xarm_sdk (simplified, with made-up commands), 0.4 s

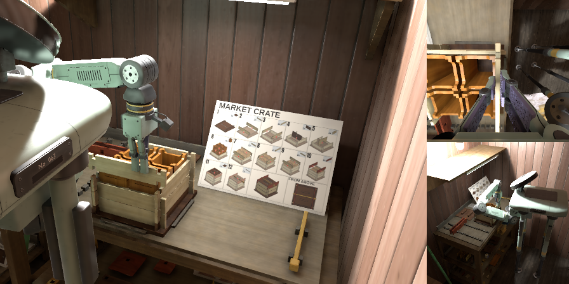R 418 -150 208, 0 0 -100, -99 15 0, 8. Base. Camera -379 -470 663, 90 15 -41, 19 -98 6
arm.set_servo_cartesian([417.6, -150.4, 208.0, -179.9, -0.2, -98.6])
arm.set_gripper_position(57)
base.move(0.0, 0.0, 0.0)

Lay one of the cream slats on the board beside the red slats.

arm.set_servo_cartesian([424.3, -132.6, 229.9, -180.0, 0.2, -98.5])
arm.set_gripper_position(2)
base.move(-0.2, -0.1, 0.0)
